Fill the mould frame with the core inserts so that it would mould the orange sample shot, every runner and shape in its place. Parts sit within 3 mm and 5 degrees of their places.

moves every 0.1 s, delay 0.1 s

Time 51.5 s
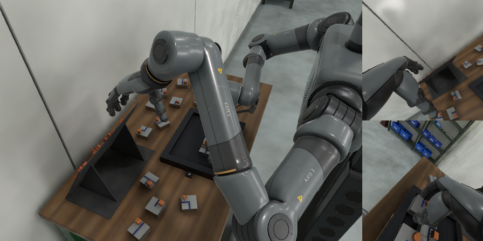C545 R529694406500600499459499409041t518517624i526575625m506574625r486543556e581650507 L475615376500600499591499458096t517513622i529394623m506393625r482393621e536626309

R500504500
R501505500
R501506501501500499500t504542485
R500499500500500500500
R501498500
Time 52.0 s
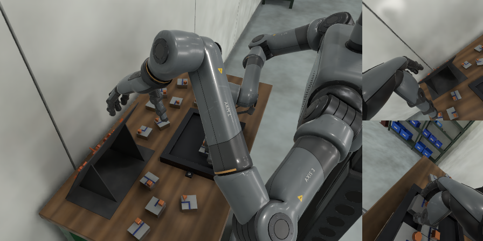C545 R529695406500600499459499409041t518517624i526575625m506575625r486543556e581651507 L475615376500600499591499458096t517513622i529394623m506393625r482393621e536626309

hold
hold
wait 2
R500498500501500500500
R500493501
R500486501
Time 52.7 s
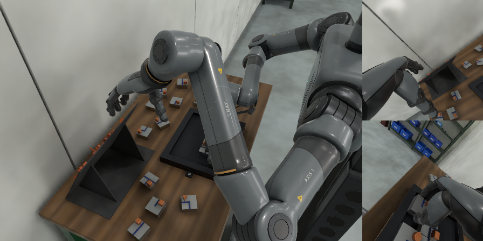C545 R529694406500600500459500409041t517517624i526575625m506575625r486543556e581650507 L475615376500600499591499458096t517513622i529394623m506393625r482393621e536626309

R500481500
R501482499
R500489500
R500495500
hold
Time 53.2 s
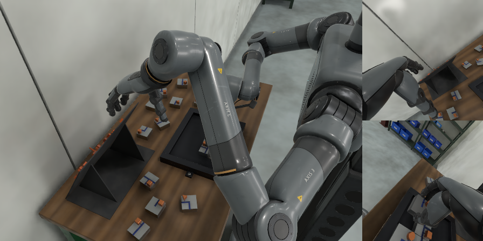C545 R529688406500600499459499409041t517517624i526575625m506575625r486543556e580648507 L475615376500600499591499458096t517513622i529394623m506393625r482393621e536626309

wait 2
R502500499500499501500
R503502499501498503500
R503504499
R501505500
R500505500
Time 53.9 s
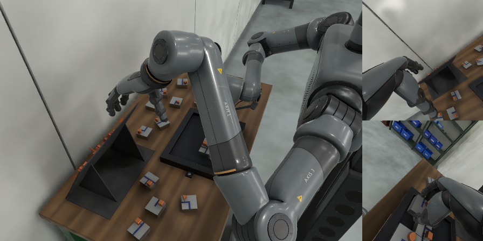C545 R530689406497600500461499408041t517517624i526575625m506575625r486543556e580648507 L475615376500600499591499458096t517513622i529394623m506393625r482393621e536626309

R500504500
R501504500
R501505500
R500505500
R499504501
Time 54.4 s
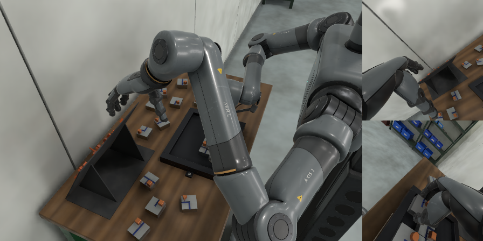C545 R530692406497600500461499408041t517517624i526575625m506575625r486543556e581650507 L475615376500600499591499458096t517513622i529394623m506393625r482393621e536626309

R498503501
R499503501
R500504500
R500505500t503541485
R500505500
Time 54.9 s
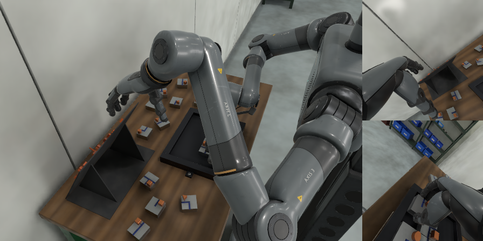C545 R529695406497600500461499408041t518517624i526575625m506575625r486543556e582651507 L475615376500600499591499458096t517513622i529394623m506393625r482393621e536626309

R500504500
R500505501
R500504501
hold
hold
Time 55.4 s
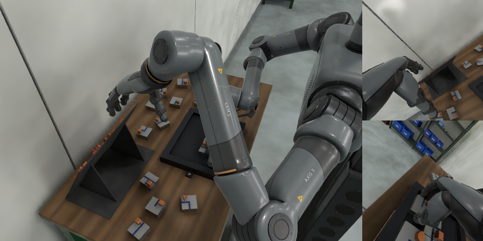C545 R529698406497600500461499408041t517517624i526575625m506575625r486543556e582652506 L475615376500600499591499458096t517513622i529394623m506393625r482393621e536626309

Rt503532491i499483496m500484495
Rt501511498i500494499m500494498
R500500500t500499500i500501500m500501500
R500499500502500499500t500499500i500501500m500501500
R499497498511500495500t500499500i500502500m500502500
R498494496520500490500t500499500i500502500m500502500
R498492496523500488500t500495500i500505500m500505500r500499502
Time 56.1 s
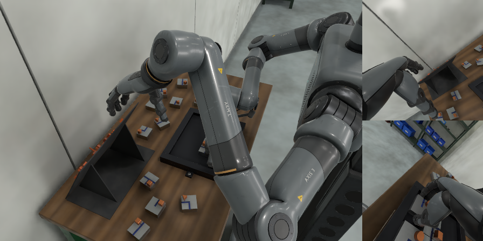C545 R529697406502599511461511409047t517514624i526577625m506577625r486543556e574647501 L475615377500600499591499458096t517513622i529394623m506393625r482393621e536626309

R499492498522500489500i501506500m500505500r500499505
R503494505515500493500t500498500i500503500m500502500r500499505
R506496513507500497500i500499500r500499505
R507499516t500502500i500498500r500499505
R505500513m500498499r500499504
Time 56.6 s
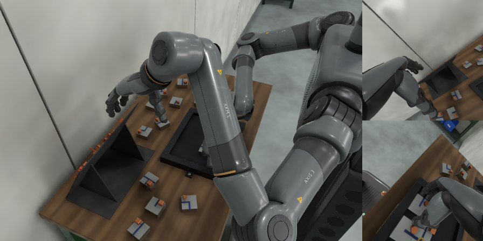C545 R530694409515592537464540416055t517511624i527582625m506582625r487541562e567641495 L475615376500600499591499458096t517513622i529394623m506393625r482393621e536626309

R502500507i500498500r500499503
hold
hold
Ri500498500
Ri500498500
